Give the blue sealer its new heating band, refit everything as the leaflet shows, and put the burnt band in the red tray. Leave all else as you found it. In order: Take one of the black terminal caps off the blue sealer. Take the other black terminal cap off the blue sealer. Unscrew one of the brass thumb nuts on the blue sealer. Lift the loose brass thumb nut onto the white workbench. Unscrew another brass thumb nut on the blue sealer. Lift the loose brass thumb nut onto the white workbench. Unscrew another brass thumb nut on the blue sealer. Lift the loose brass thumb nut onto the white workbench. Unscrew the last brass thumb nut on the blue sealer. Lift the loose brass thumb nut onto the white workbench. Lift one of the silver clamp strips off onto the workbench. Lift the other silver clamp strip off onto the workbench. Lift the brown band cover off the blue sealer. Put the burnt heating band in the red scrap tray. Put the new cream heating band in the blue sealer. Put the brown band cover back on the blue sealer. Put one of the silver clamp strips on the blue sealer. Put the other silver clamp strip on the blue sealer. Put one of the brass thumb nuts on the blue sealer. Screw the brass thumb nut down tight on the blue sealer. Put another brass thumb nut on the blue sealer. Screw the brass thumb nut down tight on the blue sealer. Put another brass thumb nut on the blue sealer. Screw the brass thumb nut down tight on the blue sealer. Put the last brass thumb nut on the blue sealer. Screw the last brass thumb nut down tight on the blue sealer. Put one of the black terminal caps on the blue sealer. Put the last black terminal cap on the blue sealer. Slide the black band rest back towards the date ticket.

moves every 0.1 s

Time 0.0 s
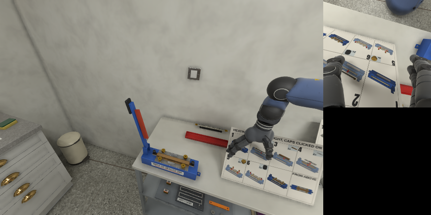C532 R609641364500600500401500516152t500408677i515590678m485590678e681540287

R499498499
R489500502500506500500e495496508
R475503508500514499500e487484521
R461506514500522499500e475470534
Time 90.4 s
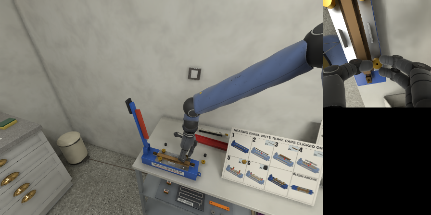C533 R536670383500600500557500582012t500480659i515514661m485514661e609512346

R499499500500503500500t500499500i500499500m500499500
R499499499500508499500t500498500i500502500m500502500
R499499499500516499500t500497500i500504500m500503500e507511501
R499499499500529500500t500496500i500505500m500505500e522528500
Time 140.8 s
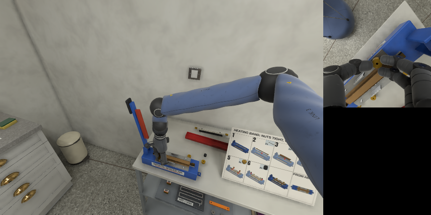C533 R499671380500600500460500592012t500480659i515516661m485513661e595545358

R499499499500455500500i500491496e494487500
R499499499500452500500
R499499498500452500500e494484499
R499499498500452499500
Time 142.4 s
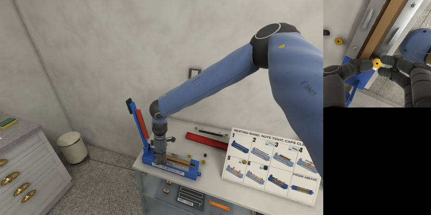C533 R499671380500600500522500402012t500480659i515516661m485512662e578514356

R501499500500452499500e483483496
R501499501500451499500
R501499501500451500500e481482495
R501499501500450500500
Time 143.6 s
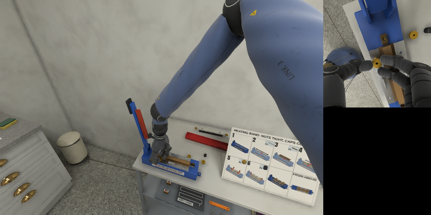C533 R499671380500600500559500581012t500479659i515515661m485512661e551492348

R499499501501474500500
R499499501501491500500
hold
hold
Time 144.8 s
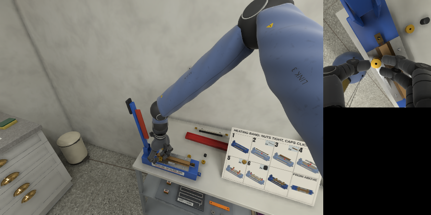C533 R499671380500600500583500556022t500474659i515520661m485518661e566502352

R498499499501548500500e518519506
R499499499500549500500t500502500
R499499499500549500500e517520506
R499499499500549500500
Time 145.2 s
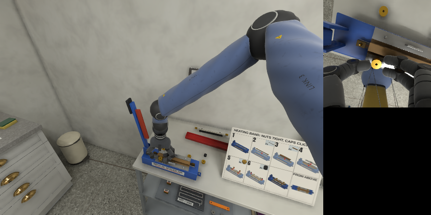C533 R499671380500600500599500484025t500475659i515523660m485523661e575509354

R499499499500549500500e515520505
R498500499500549500500
R498499499501549500500
R499500499500549500500e514519503
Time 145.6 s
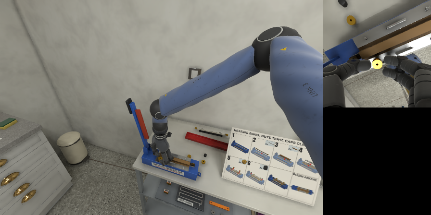C533 R499671380500600500560500420025t500476659i515523660m485523661e582518356

R499499499500549500500
R499499499500549499500
R499499499500548500500e510520503
R499500498500547500500
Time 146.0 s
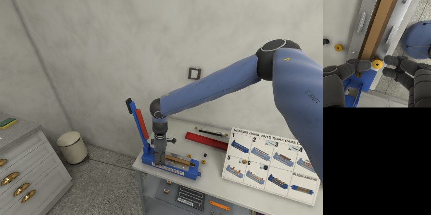C533 R499671380500600500489500401025t500476659i515523660m485523661e587526357

R499499499500547500500
R498500499500547500500e508519502
R499499499500547499500
R499499499500545499500
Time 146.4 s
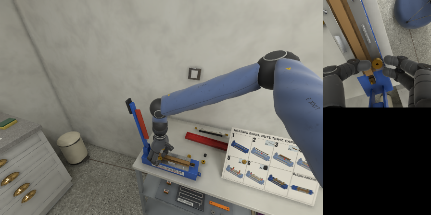C533 R499671380500600500425500434025t500476659i515523660m485523661e591534358

R499499500501543500500e504508500
R499500499501542500500
R498498499500544500500e503513501
R499499499500546500500
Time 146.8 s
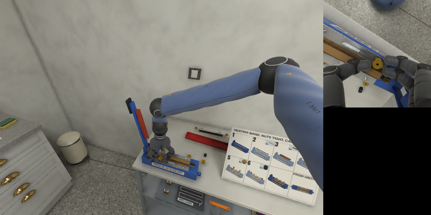C533 R499670380500600500400500495025t500476659i515523660m485523661e593538358

R499499499500547500500e505517501
R499500499500547500500
R499499499501547500500e505516500
R499500498500547500500
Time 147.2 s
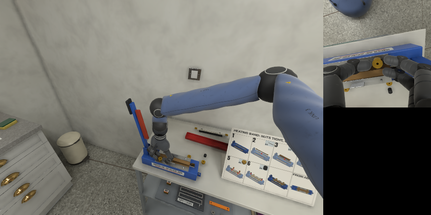C533 R499671380500600500422500563025t500476659i515523660m485523661e596546358

R499498499500543500500e503514500
R499499499500525500500
hold
hold
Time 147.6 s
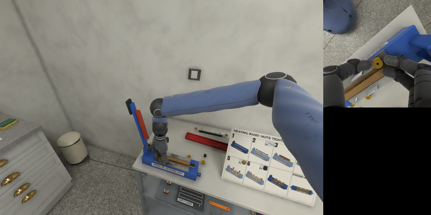C533 R499672380500600500454500589025t500476659i515523660m485523661e597550358

hold
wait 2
R498499499
hold
hold
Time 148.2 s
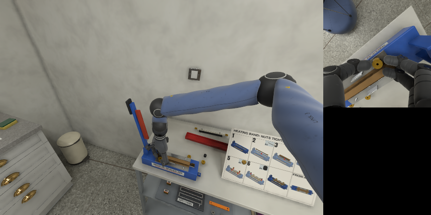C533 R499672380500600500453500589025t500476659i515523660m485523661e597550358

Rt500501500i500499500m500499500
Rt500505500i500495500m500494500
hold
Rt500504500i500495500m500494500
Rt500500499i500495500m500494500
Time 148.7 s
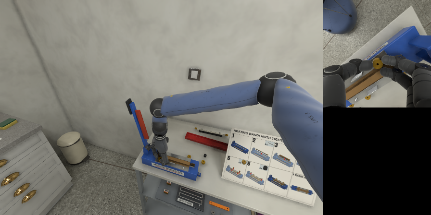C533 R499672380500600500453500589015t500480659i515518660m485517661e597550358

Rt500498500i500495500m500494500
Ri500495500m500499500
R499499499500488500500i500495500m500500499
R499499499500468500500i500494500
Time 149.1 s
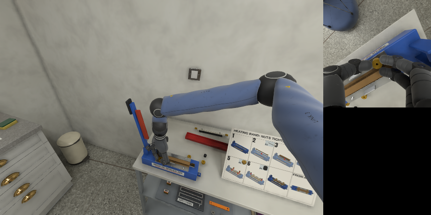C533 R498671380500600500441500581014t500478659i515514661m485516661e597549358

R499499499500457499500i500494499e496485500
R500499499500454499500t500504499i500498498m500497499
R500498499500453500500t500506497i500496496m500495498
R500498499500452500500t500509496i500494495m500493497e495485500
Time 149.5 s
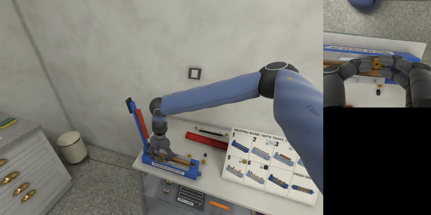C533 R499670380500600500402500522012t500479659i515514661m485515660e595542358

R500499499500452500500
R499499500500452500500i500493496e493482499
R499499500500452500500
R499499500500452499500
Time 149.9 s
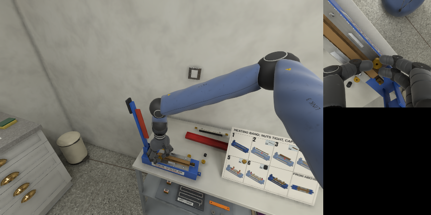C533 R498670380500600500414500450012t500480659i515514661m485515660e591534358

R499499500500451499500e491485500
R499499500500451500500
R499499500500451500500e490482498
R499499500500452500500
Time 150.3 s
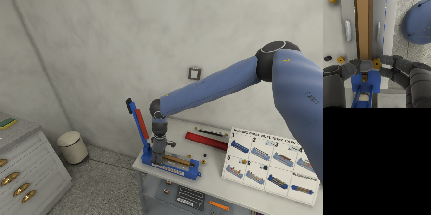C533 R499670380500600500472500404012t500480659i515514661m485515660e587526357

R499499500500452499500
R499499500500452499500e487482498
R499499500500452500500
R499499500500452500500e486482497
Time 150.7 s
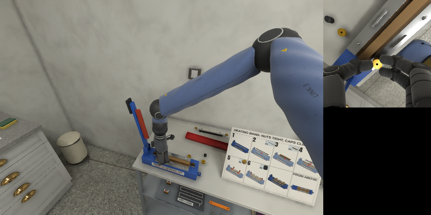C533 R499670380500600500545500411012t500480659i515514661m485515660e582518356

R499499500500451499500
R499499500500451499500
R499499500500451500500
R499499500500452500500e483483496
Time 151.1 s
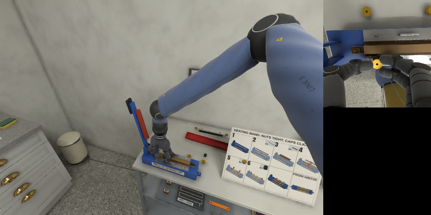C533 R499671380500600500594500466012t500480659i515514661m485515660e575510355

R499498500500452500500
R499498500500451499500
R499498500500451499500
R499499500500451500500e479484494
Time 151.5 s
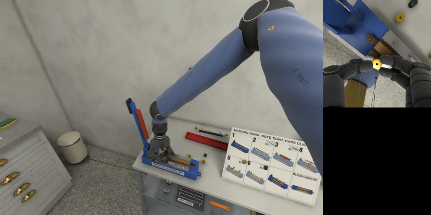C533 R499671380500600500592500540012t500480659i515514661m485515660e566502352

R499498500500452500500
R499498500501451500500
R499498500500452500500
R499499500500469499500
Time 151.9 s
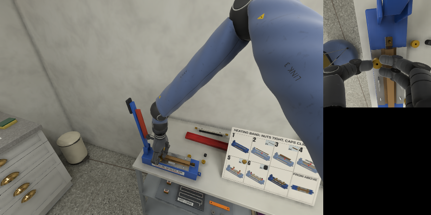C533 R499670380500600500544500590012t500480659i515514661m485515660e557495349

R499499500500489500500
hold
hold
R499499500501502499500t500506497i500495498m500495497
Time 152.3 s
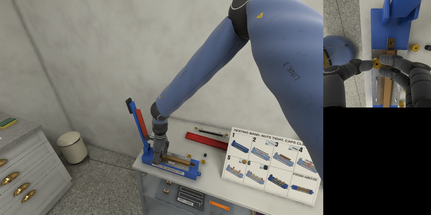C533 R499670380499600500539501592012t500480659i515514661m485515660e556494349

R499499500501504499500t500502499i500498499m500498499e508507504
R499499500500509500500t500499500i500501500m500501500e521515508
R499499500500516500500t500498500i500502500m500502500e531523511
R500499499500529500500t500496500i500504500m500504500e533528511
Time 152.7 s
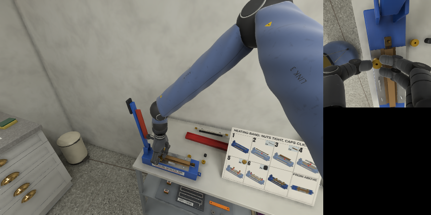C533 R499671380500600500556500583014t500478659i515515661m485516660e564500352

R500499499500540500500t500494500i500510500m500508500
R499499499500546500500t500497500i500508499
R497499498500548500500
R498500498500549500500
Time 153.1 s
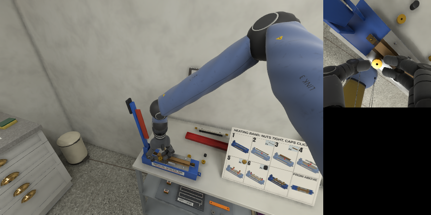C533 R499670380499600500597501525026t500474659i515523660m485523660e575509354

R499500499500549500500t500501500e514520505
R499499499500549500500
R499499499501550499500
R500500499500549499500
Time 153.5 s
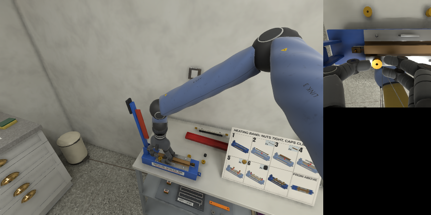C533 R499670380500600500587500451025t500475659i515523660m485523660e582518356

R498499499500548500500e512518503
R499499499501548500500
R499499499501547500500
R499500498500547500500e509521503
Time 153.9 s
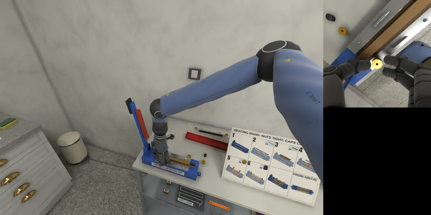C533 R499670380500600500531501405025t500475659i515523660m485523660e587526357

R499499499500547500500
R498499499500548500500e508519502
R499500499500548500500
R499499499500546500500
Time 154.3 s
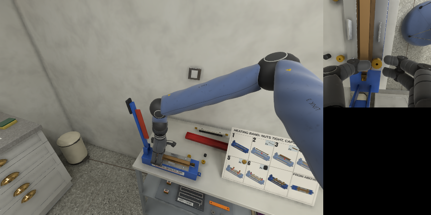C533 R499671380499600500459500409025t500475659i515523660m485523660e592534358

R499499500500543500500e501510501
R499500499500542500500e498504501
R498498499500544500500
R499499499500546500500
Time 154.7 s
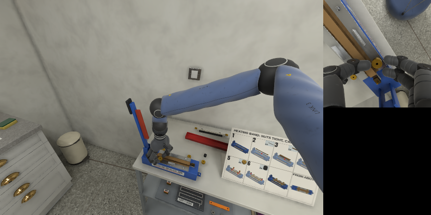C533 R499671380500600500411500455025t500475659i515523660m485523660e594539358

R499500499500547500500e504518501
R499499499500547500500
R499499499500547500500e504516500
R499500499500547500500
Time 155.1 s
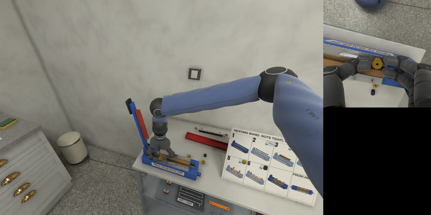C533 R498671380500600500403500526025t500475659i515523660m485523660e596545358

R499498499500547500500
R499498499500547499500e504514500
R499500499500547499500
R498499499501543500500
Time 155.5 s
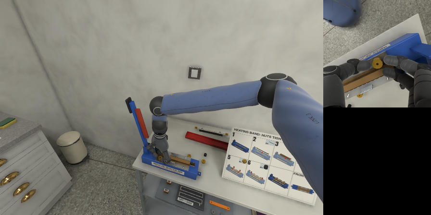C533 R499669380500600500445500584025t500475659i515523660m485523660e598551358

R499499499501525500500
Re500501500
hold
hold
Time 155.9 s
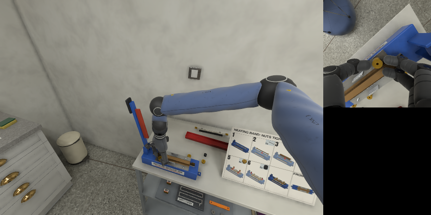C533 R499670380500600500457500590025t500475659i515523660m485523660e598553358

Rt500505500i500495500m500494500
hold
Rt500505500i500495500
Rt500504500i500495500m500494500
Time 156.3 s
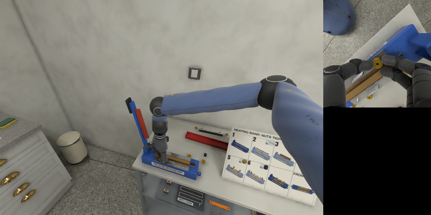C533 R499670380500600500457500590016t500480659i515518660m485517660e598553358

Rt500498500i500495500m500494500
Rt500498499i500495499
Rt500500499i500499499m500499499
Rt500504498i500498498m500498498
Rt500507497i500496497m500496497
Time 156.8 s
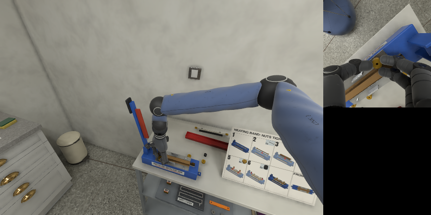C533 R499670380500600500457500590013t500480658i515516660m485514660e598553358

Rt500508496i500494497m500494496
R499499499500496500500
R498499499500478500500i500493497m500493497
R499498499500461500500e497489500
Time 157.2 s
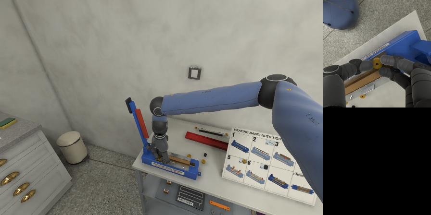C533 R499670380500600500437499578012t500480658i515516660m485514660e598552358

R499498499500454499500
R499499499500453499500
R499499499500453500500e496486500
R499499499500453500500
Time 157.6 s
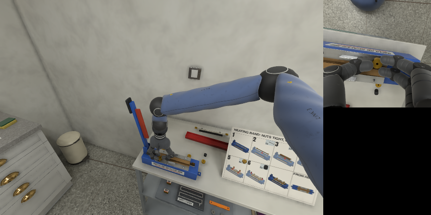C533 R499670380500600500401500516012t500480659i515516660m485514661e596545358

R499499499500453499500
R499499499500454499500e494485500
R499499499499453500500
R499499499500453500500
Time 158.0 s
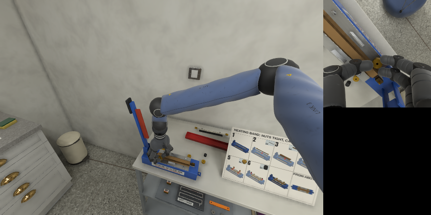C533 R499670380500600500415500447012t500480659i515516660m485514661e594539358

R499499499500453500500e491485500
R499499499500453499500
R499499499500452499500
R499499499500451500500e491485499
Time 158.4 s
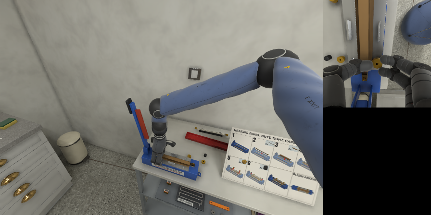C533 R498671380500600500474500404012t500480659i515515660m485514661e590532358

R500499499500451500500
R500499499500451500500e490483498
R500499500500452500500
R499499500500452499500
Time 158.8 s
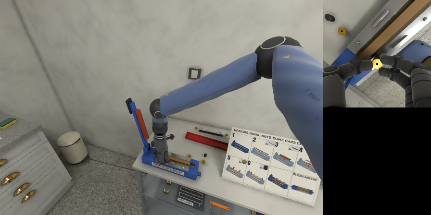C533 R499670380500600500547500412012t500480659i515515660m485514661e586523357

R499499500500451499500e486482498
R499498500500451500500
R500499500500451500500
R500499500500451500500e484483497
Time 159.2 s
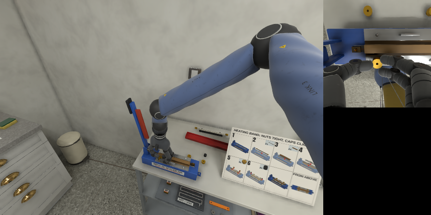C533 R499670380500600500595500469012t500480659i515515660m485514661e580515356

R499499500500451500500
R499498500501452500500
R499498500501451500500e481483495
R499499501500451499500
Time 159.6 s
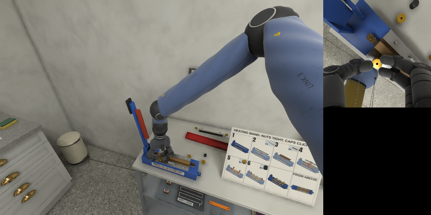C533 R499670380500600500590500543012t500480659i515515660m485514661e572506354

R499498501500451499500
R499498501500451500500
R499498501500454500500e480486495
R499498500500472500500
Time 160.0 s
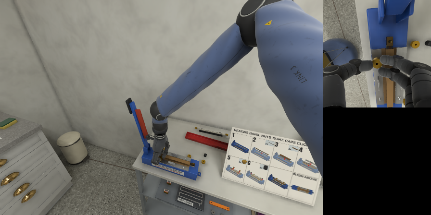C533 R499670380500600500542500591012t500480659i515515660m485514661e563499351

hold
hold
hold
Rt500504498i500497498m500497498e504506503
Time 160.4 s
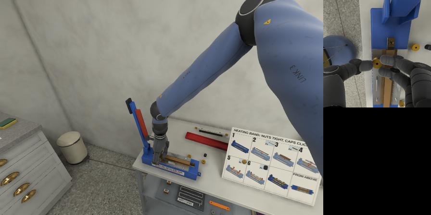C533 R499670380500600500540500592012t500480659i515515660m485514661e562498351

R499499500500503500500t500500499i500500501m500499500e510511505
R499499500500508500500t500498500i500502500m500502500e518517506
R498499500501515500500t500497500i500503500m500504500e526527509
R499499499500528500500t500496500i500505500m500505500e530532510
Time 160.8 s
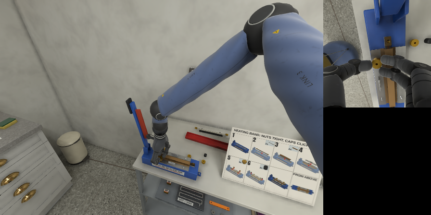C533 R499670380500600500556500583016t500478659i515517661m485516661e570505353

R499499499500539500500t500496500i500507500m500509500
R498500499500545500500t500498500
R498499498500547500500m500505499
R499499498500548499500e513519504
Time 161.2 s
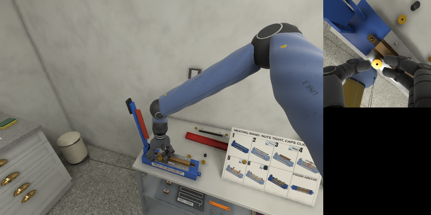C533 R499670380500600500596500527026t500475659i515523661m485523660e580515356

R499499499500548499500t500501500
R498500499500547500500
R499500499501547500500e512519503
R500499499501547500500
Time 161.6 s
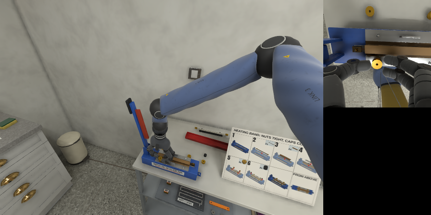C533 R499670380500600500589501455025t500476659i515523661m485523660e585523357

R498499498500547500500
R498499499500548500500e507520503
R499499500500547500500
R499499499500547500500
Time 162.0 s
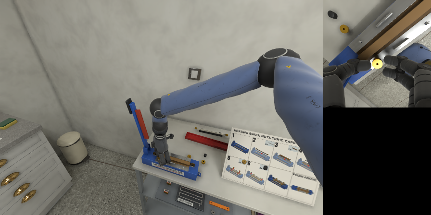C533 R499670380499600500536500407025t500476659i515523661m485523660e590531358

R499500499500547500500e507517501
R499499500500545499500e503511501
R499499499500542499500e501507501
R499499499500543500500
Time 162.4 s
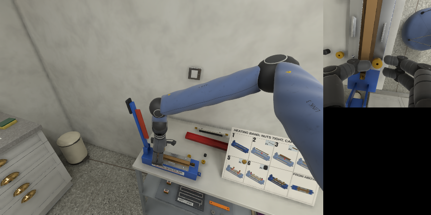C533 R499670380500600500469500405025t500476659i515523661m485523660e592536358

R499499499500545500500e505515501
R499500499500547500500
R498500498501547500500e504518501
R499499499501545500500
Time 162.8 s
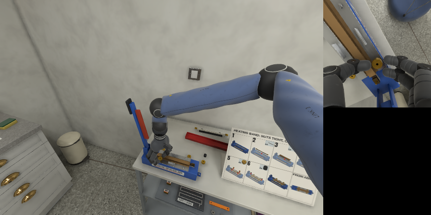C533 R498671380500600501414500449025t500476659i515523661m485523660e595543358

R499498499500529500500
hold
hold
hold
Rt500505500i500494499m500495500
